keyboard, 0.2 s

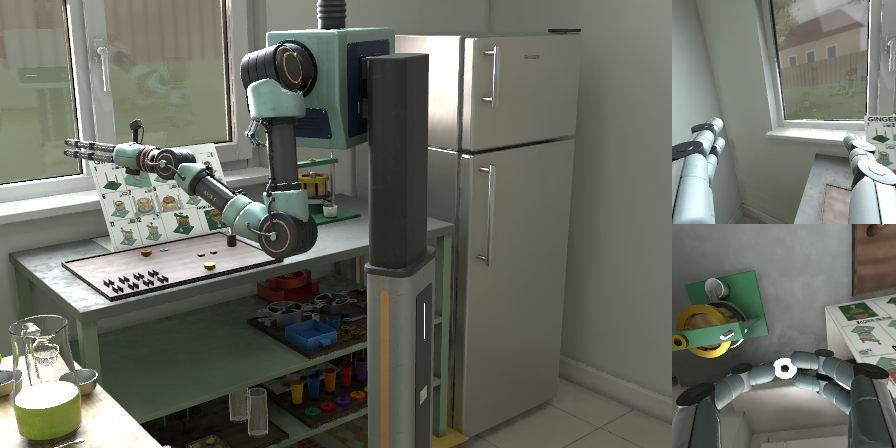R -235 394 2475, 1 100 2, -86 2 -51, 15, tips 0 -17 130, 12 14 131, -12 16 131. L -561 280 1752, -88 -8 46, 45 17 88, 126, tips 0 75 145, 12 -74 147, -12 -74 147. Base. Camera 650, 0 26 97, 100 1 0

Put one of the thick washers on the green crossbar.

R> d3 f2 w4 x15 L> d4 r2 w4 B -14 -41 -3.7
